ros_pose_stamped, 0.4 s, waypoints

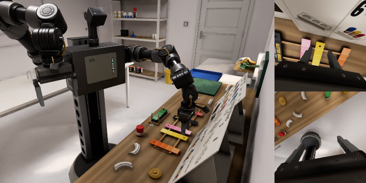R 472 -365 334, 0 0 -100, 0 -100 0, 110. L 669 159 66, 0 0 -100, 30 -95 0, 50. Base. Camera 1125 -531 622, -71 58 -40, 63 77 0
right_pose: {position: {x: 0.4721, y: -0.3652, z: 0.3340}, orientation: {x: -1.000, y: 0.000, z: 0.000, w: 0.000}}
right_gripper: {position: 0.1100}
left_pose: {position: {x: 0.6691, y: 0.1591, z: 0.0656}, orientation: {x: -0.989, y: -0.151, z: 0.000, w: 0.002}}
left_gripper: {position: 0.0503}
base: {forward: 0.0000, left: 0.0000, turn_left: 0.000}

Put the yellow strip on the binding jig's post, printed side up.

right_pose: {position: {x: 0.4720, y: -0.3651, z: 0.3340}, orientation: {x: -1.000, y: 0.000, z: 0.000, w: 0.000}}
left_pose: {position: {x: 0.6687, y: 0.1606, z: 0.0195}, orientation: {x: -0.989, y: -0.151, z: 0.000, w: 0.002}}
base: {forward: -0.0001, left: 0.0000, turn_left: 0.000}
